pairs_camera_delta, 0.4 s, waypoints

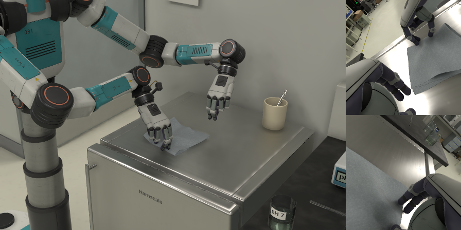R -41 90 1479, -1 89 45, 64 35 -68, 32, tips 15 27 120, 24 77 123, 6 71 123, -8 30 72, -17 31 64. L 142 -4 1558, -2 89 45, 41 -40 82, 21, tips 15 -30 122, 24 -66 123, 6 -66 123, -8 -32 78, -18 -32 70. Camera 758, 1 -89 -45

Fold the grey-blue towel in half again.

R: position x=-3 y=+1 z=+3 rotation rx=+0.0 ry=-0.3 rz=+0.3 grip=+29 thumb thumb_x=+0 thumb_y=-20 thumb_z=+2 index index_x=+0 index_y=+7 index_z=+0 middle middle_x=+0 middle_y=+12 middle_z=+0 ring ring_x=+0 ring_y=+1 ring_z=+5 little little_x=-1 little_y=+1 little_z=+7 | L: position x=+0 y=+0 z=+0 thumb thumb_x=+0 thumb_y=+0 thumb_z=+0 index index_x=+0 index_y=+1 index_z=+0 middle middle_x=+0 middle_y=+0 middle_z=+0 ring ring_x=+0 ring_y=+0 ring_z=+0 little little_x=+1 little_y=+0 little_z=+1
